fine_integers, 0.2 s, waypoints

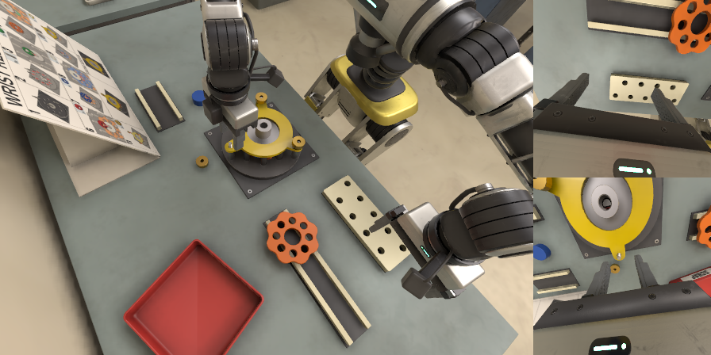R 433 78 117, 1 0 -100, -16 99 0, 43. L 269 435 115, 0 0 -100, 0 -100 0, 110. Base. Camera 547 384 566, -27 -37 -89, -89 45 8
43258,7750,11709,-2440,31240,8,4322,26933,43459,11549,31414,3,-5,11000,0,0,0

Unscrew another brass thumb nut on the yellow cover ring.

38590,9592,11592,3219,31222,27,4322,26934,43457,11556,31415,1,2,11000,-9,-2,4
